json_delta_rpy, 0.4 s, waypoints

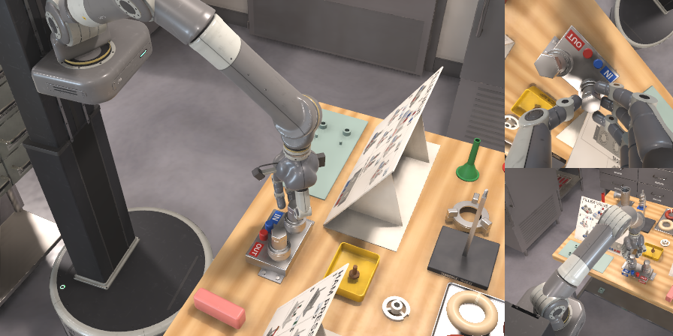R 666 -129 116, 0 0 -100, -58 82 0, 32, tips 0 -25 174, 30 17 174, 0 30 178, -30 18 174. Camera 958 -1055 1206, -28 65 -70, 93 36 -4

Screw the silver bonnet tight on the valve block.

{"arm": {"position": {"x": -1.8, "y": 0.7, "z": 1.0}, "rotation": {"roll": -0.1, "pitch": 0.0, "yaw": -32.3}, "grip": 0.11, "thumb": {"thumb_x": 0.0, "thumb_y": 22.1, "thumb_z": -7.8}, "index": {"index_x": 0.0, "index_y": -6.1, "index_z": -0.4}, "middle": {"middle_x": 0.0, "middle_y": -22.1, "middle_z": -5.1}, "ring": {"ring_x": 0.0, "ring_y": -6.5, "ring_z": -0.3}}}
